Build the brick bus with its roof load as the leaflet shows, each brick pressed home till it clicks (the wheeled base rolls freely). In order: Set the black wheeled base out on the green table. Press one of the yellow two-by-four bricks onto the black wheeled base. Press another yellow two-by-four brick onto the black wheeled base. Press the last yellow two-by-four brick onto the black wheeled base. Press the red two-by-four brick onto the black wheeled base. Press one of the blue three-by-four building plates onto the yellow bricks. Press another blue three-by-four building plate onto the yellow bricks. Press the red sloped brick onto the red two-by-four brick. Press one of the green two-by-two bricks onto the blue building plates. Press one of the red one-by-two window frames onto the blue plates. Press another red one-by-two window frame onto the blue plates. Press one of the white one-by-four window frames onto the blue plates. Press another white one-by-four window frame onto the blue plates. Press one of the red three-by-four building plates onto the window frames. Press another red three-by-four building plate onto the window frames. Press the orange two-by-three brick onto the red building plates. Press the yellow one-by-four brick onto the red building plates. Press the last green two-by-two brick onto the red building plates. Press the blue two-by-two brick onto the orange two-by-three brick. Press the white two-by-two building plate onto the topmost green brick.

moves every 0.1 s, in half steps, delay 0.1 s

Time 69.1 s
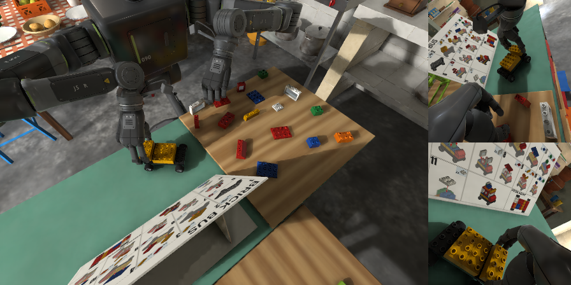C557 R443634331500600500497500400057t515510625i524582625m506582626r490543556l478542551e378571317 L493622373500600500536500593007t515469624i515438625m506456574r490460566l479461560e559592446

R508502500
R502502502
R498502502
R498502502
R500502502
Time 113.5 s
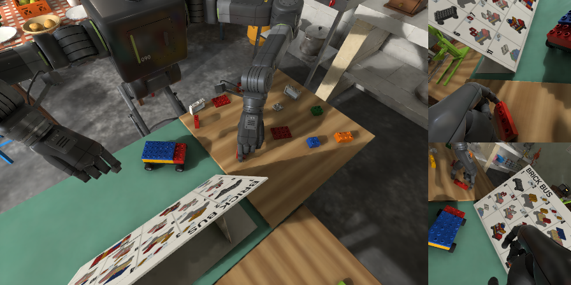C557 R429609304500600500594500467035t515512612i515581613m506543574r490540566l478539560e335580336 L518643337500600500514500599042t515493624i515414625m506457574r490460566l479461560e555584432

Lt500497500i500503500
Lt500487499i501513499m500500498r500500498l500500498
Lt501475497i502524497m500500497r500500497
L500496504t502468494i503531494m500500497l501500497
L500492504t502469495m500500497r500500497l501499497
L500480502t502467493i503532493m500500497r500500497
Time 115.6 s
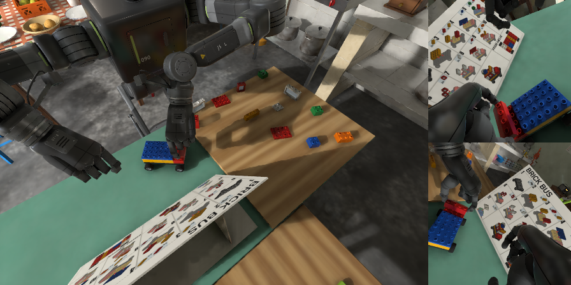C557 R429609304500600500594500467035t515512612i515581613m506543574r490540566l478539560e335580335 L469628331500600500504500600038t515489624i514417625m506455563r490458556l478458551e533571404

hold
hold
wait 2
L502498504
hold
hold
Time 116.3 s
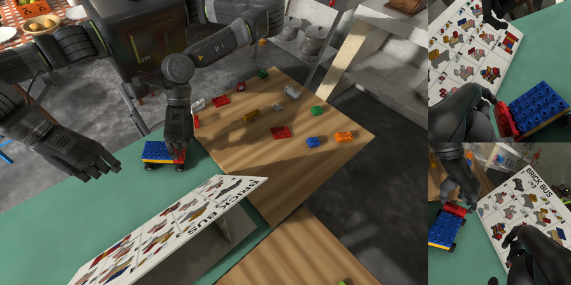C557 R429609304500600500594500467035t515512612i515581613m506543574r490540566l478539560e335580335 L468629331500600500504500600038t515489624i514417625m506455563r490458556l478458551e533571404

hold
L498500502
L498502500502500498500
L498506500
L500508502500500500500
L500510504
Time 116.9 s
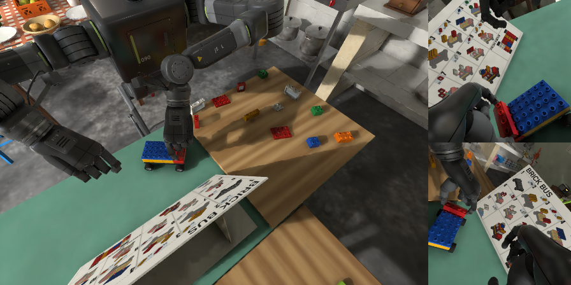C557 R429609304500600500594500467035t515512612i515581613m506543574r490540566l478539560e335580335 L468630330500600501504499600038t515489624i514417625m506455563r490458556l478458551e532572403

L502508504
L500508502
L500510502
L500512502
L502516502502500500500
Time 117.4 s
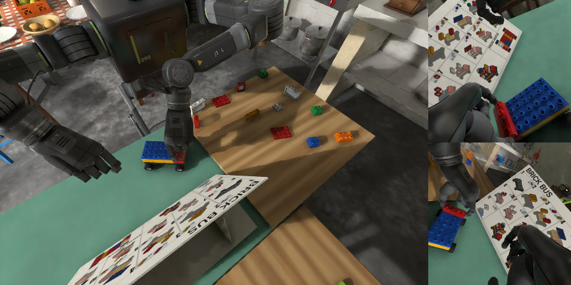C557 R429609304500600500594500467035t515512612i515581613m506543574r490540566l478539560e335580335 L468632330500600501504499600038t515489624i514417625m506455563r490458556l478458551e532573403

L502522502
L502526502
hold
hold
L500502504
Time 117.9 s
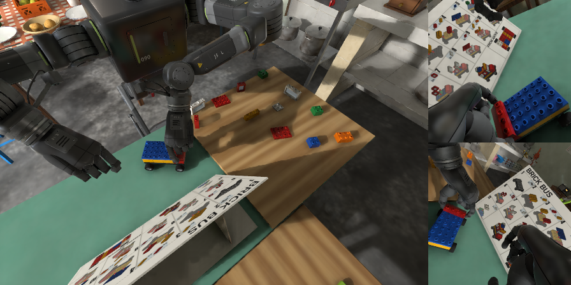C557 R429609304500600500594500467035t515512612i515581613m506543574r490540566l478539560e335580335 L468634330500600501504499600038t515490624i514418625m506455563r490458556l478458551e532574402

L500490504500500500500e496488500
L500490504
L500490504
hold
hold
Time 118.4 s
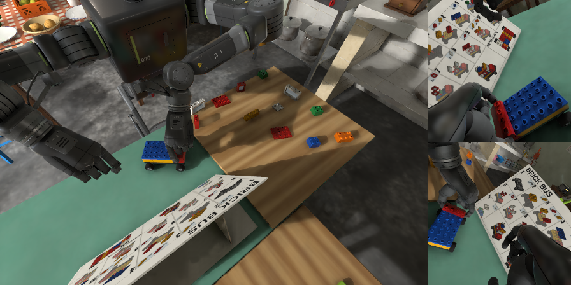C557 R429609303500600500594500467035t515512612i515581613m506543574r490540566l478539560e335580335 L468634330500600501504499600038t515490624i514418625m506455563r490458556l478458551e532573402

hold
hold
hold
L500494502
L500492502
L500490502
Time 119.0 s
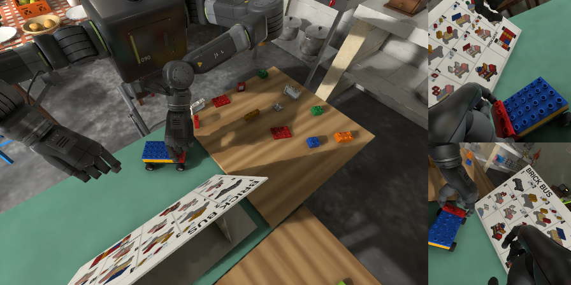C557 R429609304500600500594500467035t515512612i515581613m506543574r490540566l478539560e335580335 L468633330500600501504499600038t515490624i514418625m506455563r490458556l478458551e532573402

L504490502500500502500
L520490503499500512500
L534490502501500524500
L528494501499502520500
L512496503
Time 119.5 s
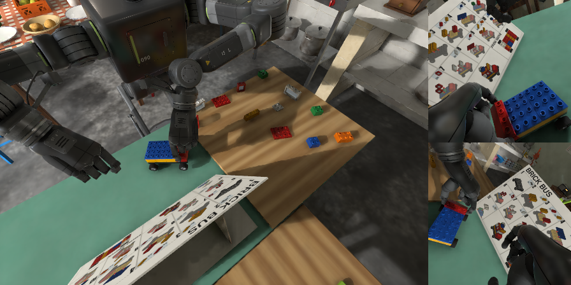C557 R429609304500600500594500467035t515512612i515581613m506543574r490540566l478539560e335580335 L472631330490599502504499600038t515490624i514418625m506455563r490458556l478458551e538576407

hold
hold
hold
hold
hold
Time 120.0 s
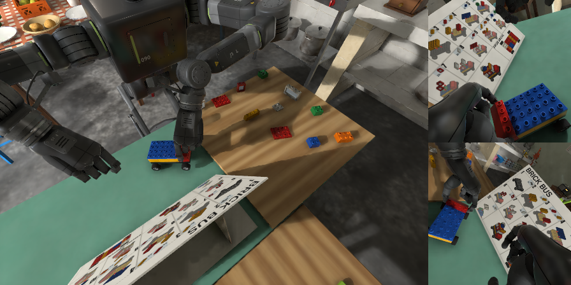C557 R429609304500600500594500467035t515512612i515581613m506543574r490540566l478539560e335580336 L472631330488599501505500600038t515490624i514418625m506455563r490458556l478458551e538576408

hold
hold
L500496502
L496498502500498498500
L488502503500498492500
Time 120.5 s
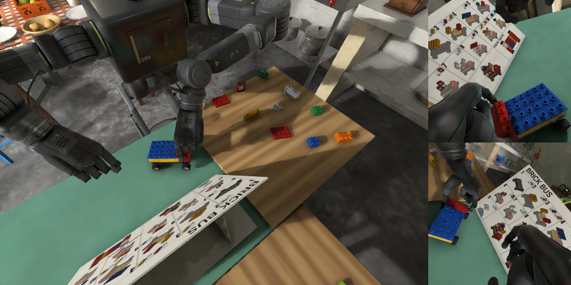C557 R429609304500600500594500467035t515512612i515581613m506543574r490540566l478539560e335580335 L472631330488599501505499600038t515490624i514418625m506455563r490458556l478458551e538576407

L480506505501500486500
L478508505501500484500
L482506503499500486500
hold
L498498504500500498500
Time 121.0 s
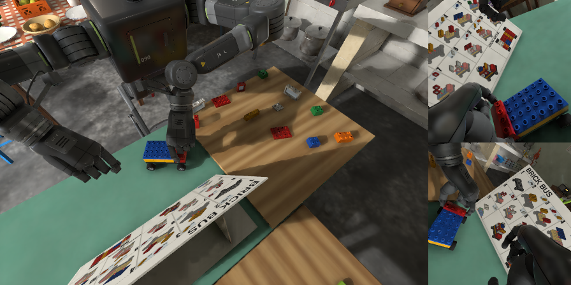C557 R429609303500600500594500467035t515512612i515581613m506543574r490540566l478539560e335580335 L468633330500600501504499600038t515490624i514418625m506455563r490458556l478458551e532574403

hold
L500498502
hold
hold
hold
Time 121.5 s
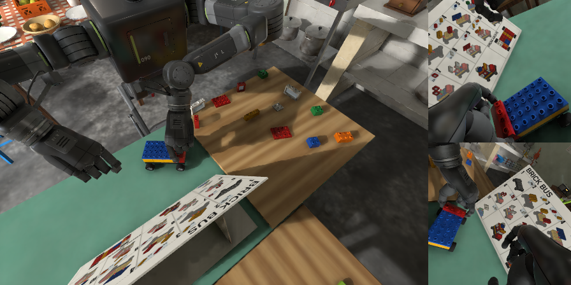C557 R429609304500600500594500467035t515512612i515581613m506543574r490540566l478539560e335580335 L468633330500600501504499600038t515490624i514418625m506455563r490458556l478458551e532574402

hold
Lt502472495i503527495
Lt500488499i501511499
Lt500501500i500499500
Lt500501500i500499500
Lt500502500i500499500
Lt500502500i500499500
Lt500504500i500496500m500500501r500500501
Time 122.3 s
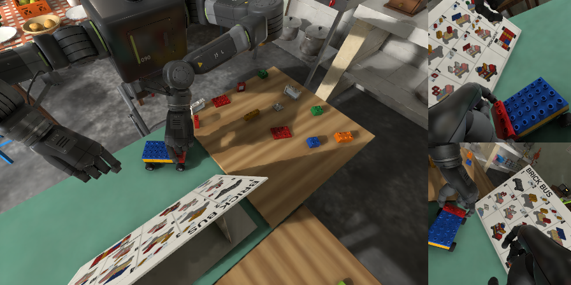C557 R429609304500600500594500467035t515512612i515581613m506543574r490540566l478539560e335580335 L468633330500600501504499600042t515492624i514415625m506455563r490458556l478458551e532574402

Lt500509500i500490500m500501505r500502503l500501504
Lt500506500i500492500m500502507r500502506l500501503
Li501496500m500501507r500501504l501502506
Lm500500506r500500503l501501504
Li501501500m500499504r500500502l500500503
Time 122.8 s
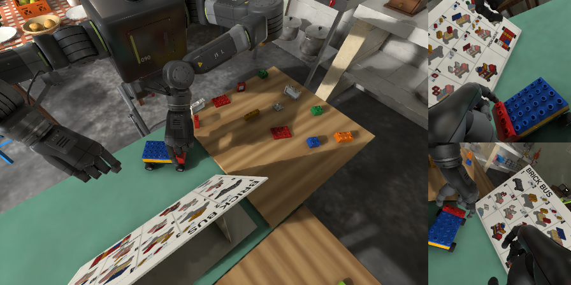C557 R429609304500600500594500467035t515512612i515581613m506543574r490540566l478539560e335580335 L468633330500600501504499600053t515500624i515407625m506457570r490459561l478460556e532574402

Lr500500502l500500502
Lr500500502
L500496502m500500501r500500502
L500482502r500500502l501500501
L500466504498500500500r500500502
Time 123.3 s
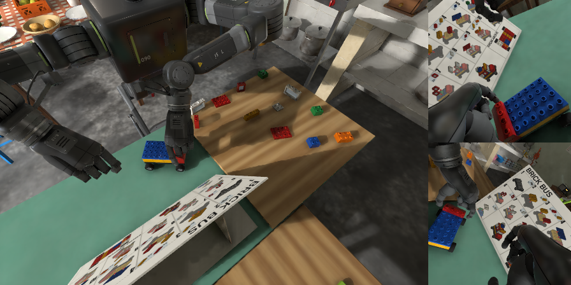C557 R429609304500600500594500467035t515512612i515581613m506543574r490540566l478539560e335580335 L468632330500600501504499600053t515500624i515408625m506456574r490459565l478461559e532573402

L502462504e498474506
L502468504
L500478502
L500490502
hold
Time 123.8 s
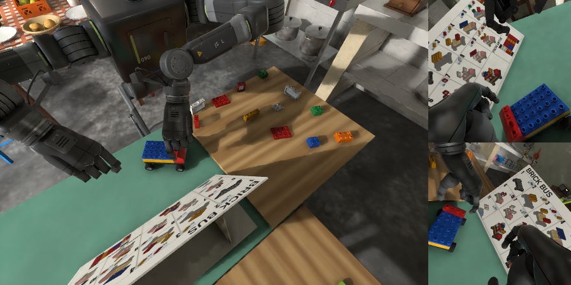C557 R429609304500600500594500467035t515512612i515581613m506543574r490540566l478539560e335580335 L468626330500600501504499600053t515500624i515408625m506456574r490459566l479461559e532569404

hold
Lt501498500i500503500
L504498504t501492500i500509500
L508498504498500500500t501487500i500514500
L512498503t500487500i500513500
L512498503t500488500i500513500
L512498503t500490500i500512500
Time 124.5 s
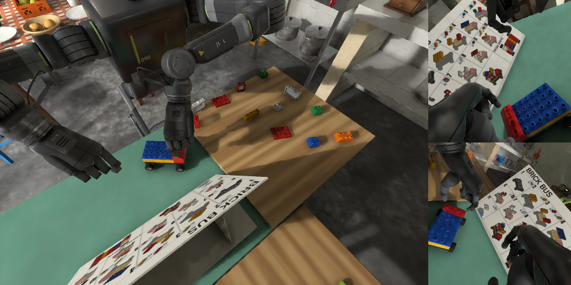C557 R429609304500600500594500467035t515512612i515581613m506543574r490540566l478539560e335580335 L469626330500600500504500600035t515488624i515420625m506456574r490459566l479461559e533569404

L510498503t500491500i500511500
L510498503t500491500i500510500
L512498503t500491500i500504500
Lt500497500
L504498504t501489497i502512496m500500498r500500499l500500499
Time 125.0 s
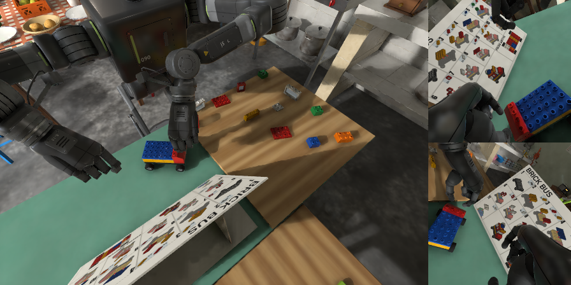C557 R429609304500600500594500467035t515512612i515581613m506543574r490540566l478539560e335580335 L472626330500600500504500600012t515473624i515436625m506456574r490459566l479461559e535570406

Lt500498500i500502500m499500500r500500501l500501500
Lt500494499i500505499m500500499r500501500
L500500502t501484495i502513495m500500498r500500498l500500498
L500506502t499501501i499497501m500500501r501500500l501500500
L500508502t500496499i500503499m501500500r500500499l501499500
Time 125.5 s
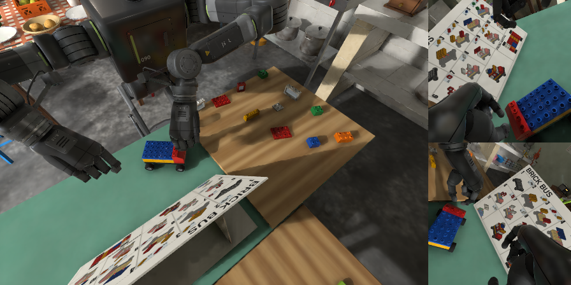C557 R429609304500600500594500467035t515512612i515581613m506543574r490540566l478539560e335580335 L472626330500600500504500600000t516461621i517448622m506456572r490460565l478461558e535570406

L500508504t499509503i498490504m500500502r500500502l500500502
L500506504i499494502l500500501
L500506502r500500501
L500506502
L500506502
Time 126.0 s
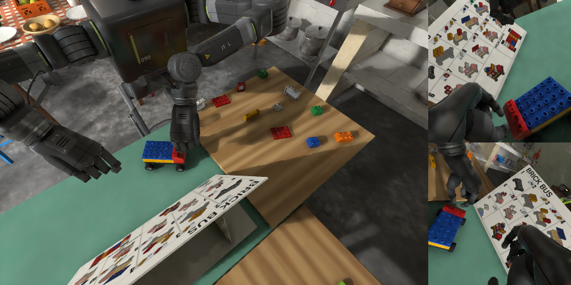C557 R429609304500600500594500467035t515512612i515581613m506543574r490540566l478539560e335580335 L472628330500600500504500600006t515469624i515438626m506456574r490460566l479461560e535571406

L502506504
L502506504
L500506502
L500506502
L500508502
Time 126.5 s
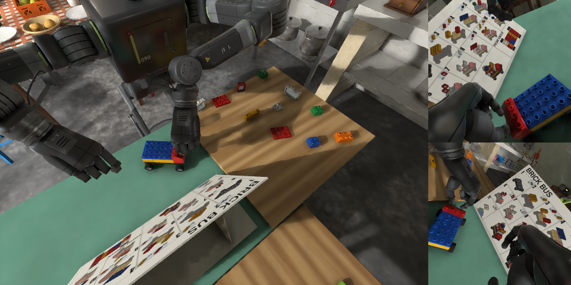C557 R429609304500600500594500467035t515512612i515581613m506543574r490540566l478539560e335580335 L472631330500600500504500600007t515469625i515438626m506456574r490460566l479461560e535573405

L500508504
L500506504
L500504502
L502506502
L502506502
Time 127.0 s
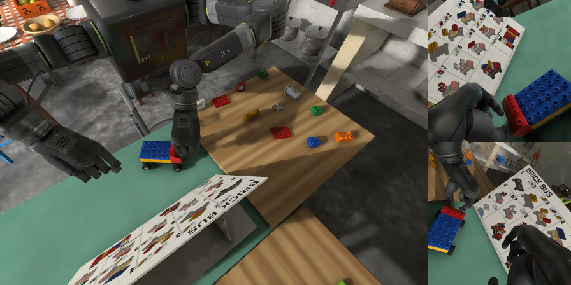C557 R429609304500600500594500467035t515512612i515581613m506543574r490540566l478539560e335580335 L472633330500600500504500600007t515469625i515438626m506456574r490460566l479461560e535574405

hold
L500492504
L500486504
L500484502
L500486502
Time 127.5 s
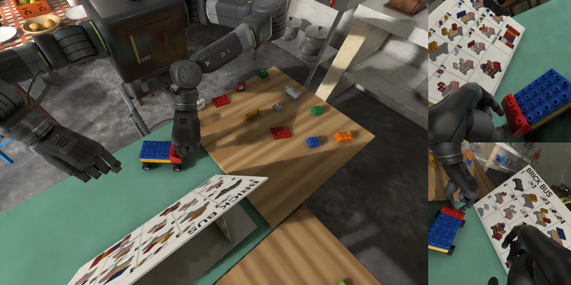C557 R429609304500600500594500467035t515512612i515581613m506543574r490540566l478539560e335580335 L472633331500600500504500600007t515469625i515438626m506456574r490460566l479461560e535574405

L500486502
L500486502
L500486502
L500486504e496488500
L502486504e498488502
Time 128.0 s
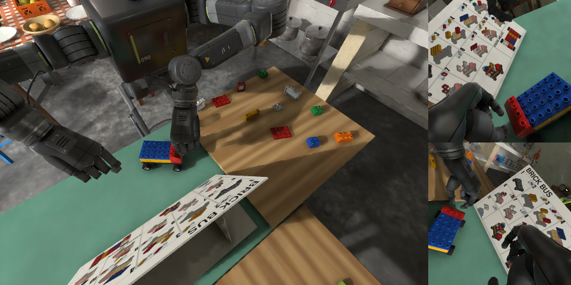C557 R429609304500600500594500467035t515512612i515581613m506543574r490540566l478539560e335580335 L472630330500600500504500600007t515469625i515438626m506456574r490460566l479461560e535572406

L502486502e498488502
L500484502e498494500
L500486502e498494500
L500486502
L500486502
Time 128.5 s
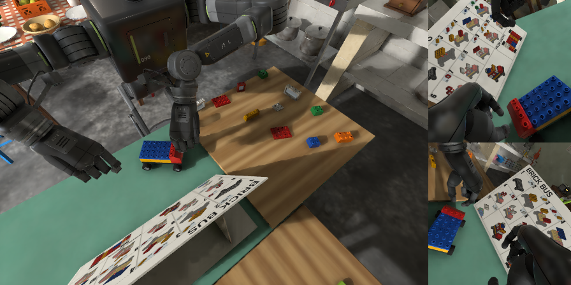C557 R429609304500600500594500467035t515512612i515581613m506543574r490540566l478539560e335580335 L472627330500600500504500600007t515469625i515438626m506456574r490460566l479461560e535570406

hold
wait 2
Li500499500
Lt500506501i500491501m500500506
Lt500520502i500478502m499496524
Lt500534501i503467501m498472545
